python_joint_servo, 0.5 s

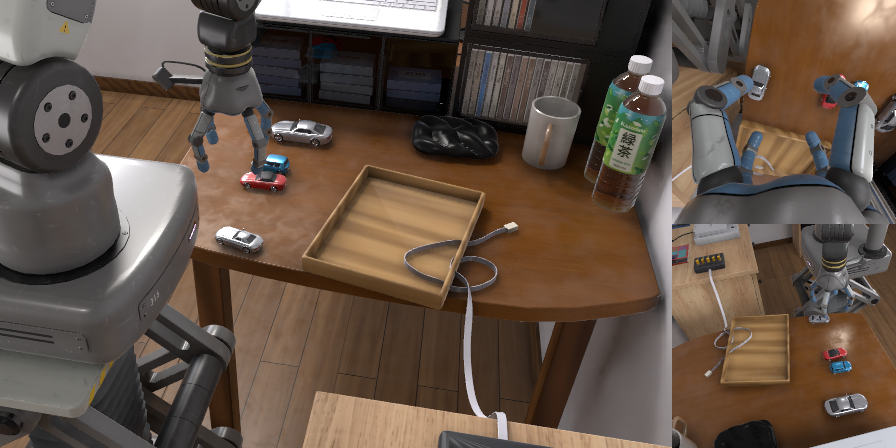R joints -69 23 127 1 30 15, 126 286 846, -1 1 -100, 60 80 0, 86, tips 0 -50 124, 49 0 123, 0 49 123, -49 0 123. Torso joints 180. Camera 389 -525 1366, -11 79 -61, 99 17 4
arm.servo_j([-1.208, 0.394, 2.217, 0.015, 0.524, 0.268])
arm.gripper.move(0.086)
arm.move_thumb(0.000, -0.050, 0.124)
arm.move_index(0.049, 0.000, 0.123)
arm.move_middle(0.000, 0.049, 0.123)
arm.move_ring(-0.049, 0.000, 0.123)
torso.move(0.180)

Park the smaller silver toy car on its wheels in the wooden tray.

arm.servo_j([-1.111, 0.508, 2.359, 0.001, 0.274, 0.486])
arm.gripper.move(0.056)
arm.move_thumb(0.000, -0.034, 0.122)
arm.move_index(0.021, 0.000, 0.118)
arm.move_middle(0.000, 0.022, 0.118)
arm.move_ring(-0.022, 0.000, 0.118)
